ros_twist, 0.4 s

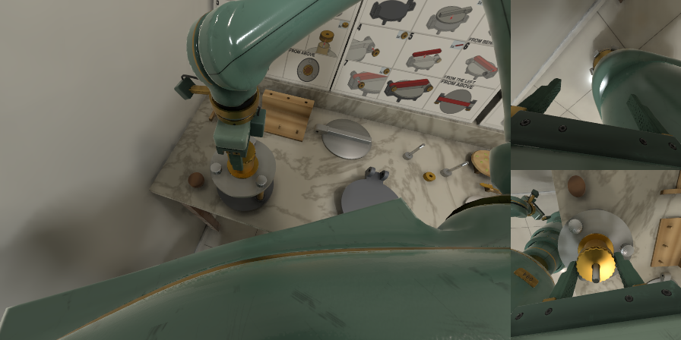R 339 -42 1008, 0 0 -100, 92 -40 0, 59. L 118 235 468, 0 0 -100, 0 -100 0, 110. Base. Head -15 64. Camera 126 -16 1351, 42 -11 -90, -26 -97 0

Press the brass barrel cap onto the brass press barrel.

right_twist: {linear: {x: 0.000, y: 0.001, z: -0.011}, angular: {x: 0.00, y: 0.00, z: 0.00}}
right_gripper: {position: 0.049}
left_twist: {linear: {x: 0.000, y: 0.000, z: 0.000}, angular: {x: 0.00, y: 0.00, z: 0.00}}
left_gripper: {position: 0.110}
cmd_vel: {linear: {x: 0.000, y: 0.000}, angular: {z: 0.000}}
head: {pan: 0.00, tilt: 0.00}
